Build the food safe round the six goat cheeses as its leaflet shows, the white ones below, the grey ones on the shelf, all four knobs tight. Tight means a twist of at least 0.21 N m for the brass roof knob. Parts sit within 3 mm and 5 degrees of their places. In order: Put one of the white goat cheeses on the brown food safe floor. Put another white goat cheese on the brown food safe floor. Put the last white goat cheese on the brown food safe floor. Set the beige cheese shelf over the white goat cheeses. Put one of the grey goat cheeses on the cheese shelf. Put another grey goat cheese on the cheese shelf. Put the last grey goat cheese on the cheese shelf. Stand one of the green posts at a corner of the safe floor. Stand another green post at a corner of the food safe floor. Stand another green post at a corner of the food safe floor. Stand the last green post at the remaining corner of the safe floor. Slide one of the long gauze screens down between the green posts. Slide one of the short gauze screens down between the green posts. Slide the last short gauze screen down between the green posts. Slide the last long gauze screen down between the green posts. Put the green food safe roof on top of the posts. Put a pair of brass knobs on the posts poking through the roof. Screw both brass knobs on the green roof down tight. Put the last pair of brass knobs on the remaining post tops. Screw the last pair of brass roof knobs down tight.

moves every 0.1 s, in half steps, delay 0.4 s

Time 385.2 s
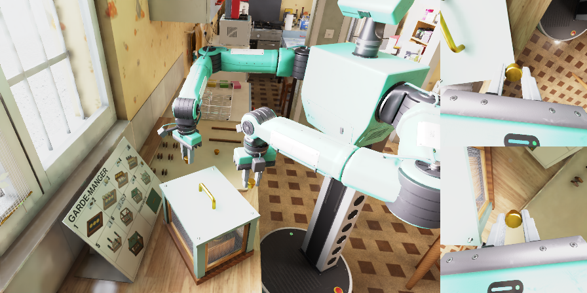C534 R474656456500600500431500572027e493588550 L528640408500600502597500524026e592580341

R454460409498498501500
R461466424
R471474446500498503500
R482482468 L503498503
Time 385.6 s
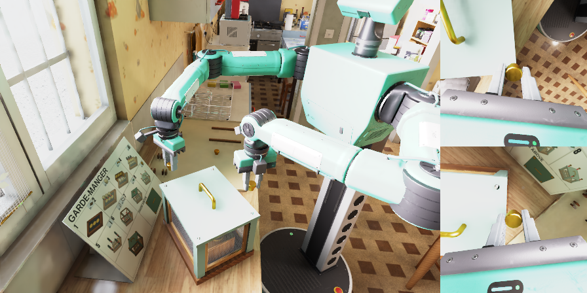C534 R460646431500600500429500571027e494584519 L528640406501600501596499528026e594580340

R491492489
hold
hold
hold
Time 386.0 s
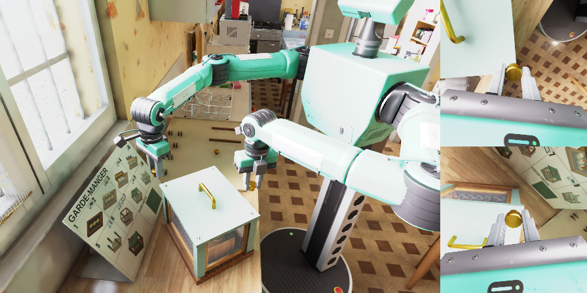C534 R454641418500600500428500569027e499583503 L528640406500600501596499527026e594580340

hold
hold
hold
R502498506 L501498504
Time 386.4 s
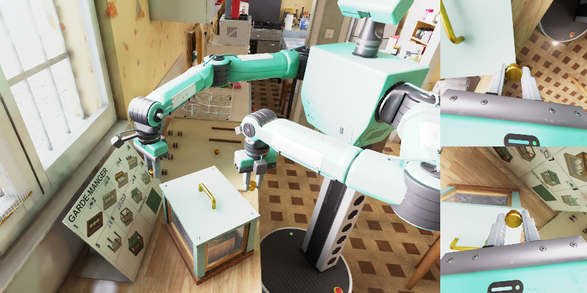C534 R453640418499600500428500569027e500583500 L528640406500600501596499527026e594580340

hold
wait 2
R509502508 L505502496498500501500
R516508516 L505510488
R523518525 L507520476498500501500
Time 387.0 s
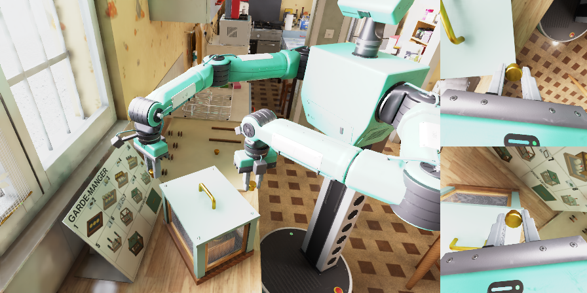C534 R453640418499600500428500569027e500583500 L528640406500600501596499527026e594580340

R527524530500500497500 L507528468497500503500
R526528528 L507530468
R521528522 L507528476
R514522514 L504522486
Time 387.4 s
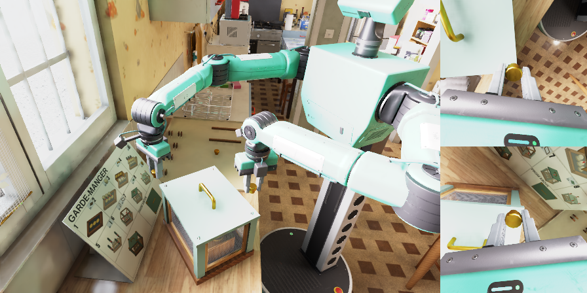C534 R456643420499600500428499569027e498584505 L529643403500600500596500527026e596581339

R506512508 L503512497498500501500
L501504502
hold
hold
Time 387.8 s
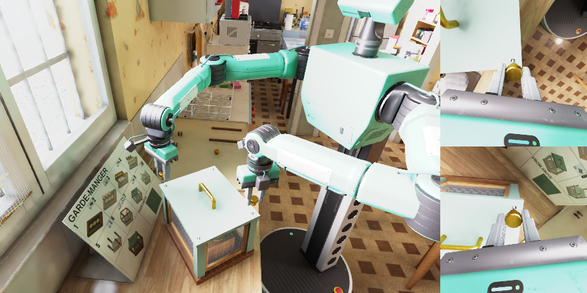C534 R459648424500600500428500569027e497586510 L530648398499600499596501527026e599583337

R504498502
hold
R503502503 L503502503
R503506503 L504506502
R503512503 L503512500
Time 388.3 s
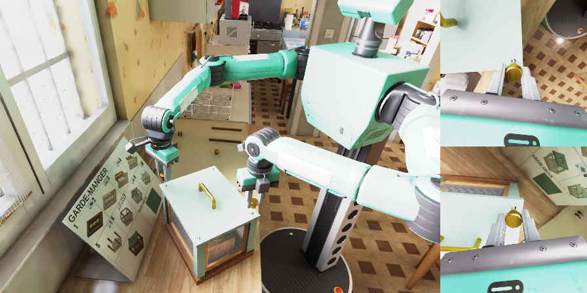C534 R459649425501600500428500569027e496587511 L530650397498600499596502527026e600584336

R503516503 L503518500
R503518503498500501500 L501520502
R503518503 L501516502
R503514503 L503512503500500500500e493500504
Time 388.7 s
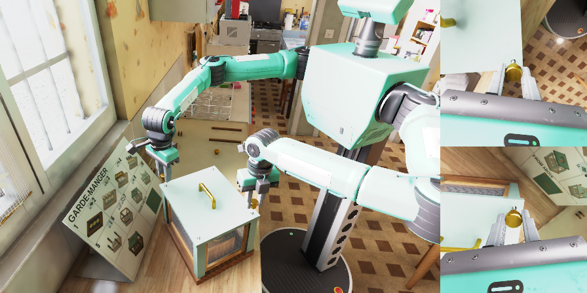C534 R460650424501600500428500569027e496587511 L530651397498600499596502527026e600585336

R503512503e503508487 L503512503
R503508503 L503508503
R501504502 L501506502
hold
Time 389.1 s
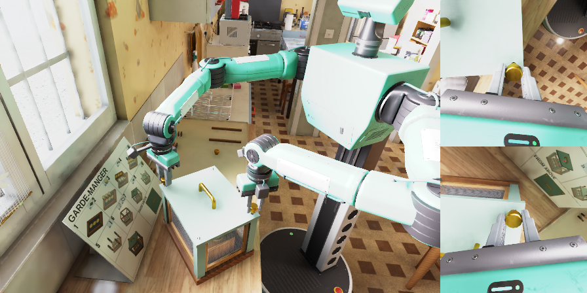C534 R460654424500600500428500569027e496589511 L530655397499600499596502527026e600587336

hold
R501504502500528500500 L500506503500528500500
R501504502500560500500 L500506503500560500500
R501504502500590500500 L501506502500588500500
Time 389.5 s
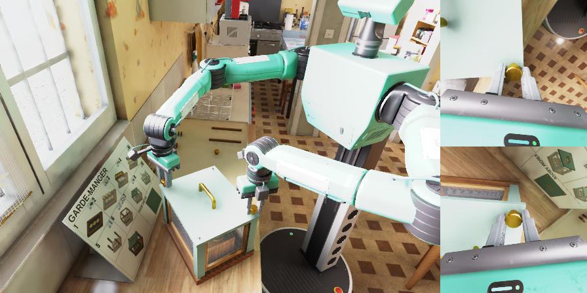C534 R460656425500600500428500569027e496590511 L530656397499600499596502527026e599586337

R501504502500610500500 L503506503500608500500
R503504503500618500500 L503506503500616500500
R503504503500618500500 L501506504499618498500
R501504502500620500500 L501506504499618498500e493496504
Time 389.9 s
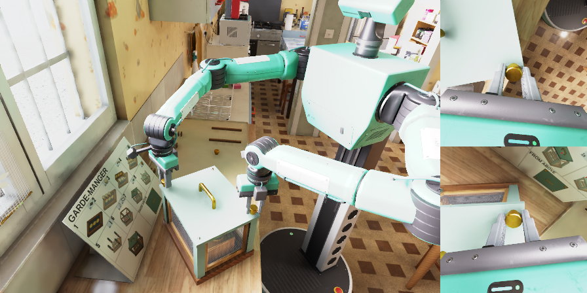C534 R460656424500600500450500587027e497590510 L530656397499600499600501500026e599586337

R501504502500620500500 L503506503500618500500
R503504503500620500500 L501506502500618500500
R503504503500620500500 L503506503500618500500
R501504502500620500500 L503506503499618498500e494498502
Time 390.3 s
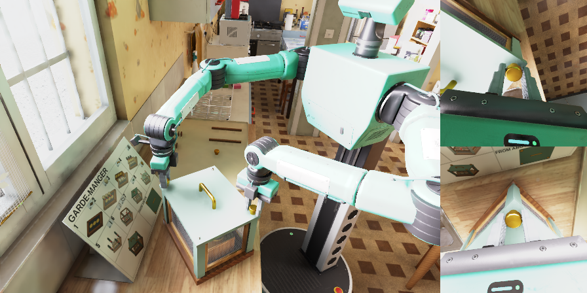C534 R460656424500600500532500595027e497590510 L530656397499600499567500426026e599585337

R501504502500622500500 L503506503499620498500
R503504503500620500500 L501506502499620498500
R503504503500620500500e502508496 L503506500499620498500e497498503
R501504502500622500500e502498490 L503506500500620500500
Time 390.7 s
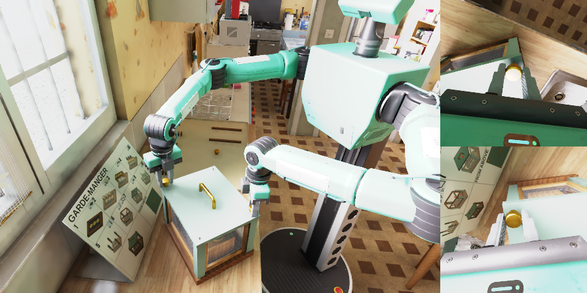C534 R460656424500600500588500547027e497590510 L530656397499600499500499400026e599585337

R501504502500620500500 L503506500500618500500
R501504502500620500500 L501506502499618498500
R503504503500620500500 L503506503497618500500
R503504503500618500500 L503506503500618500500
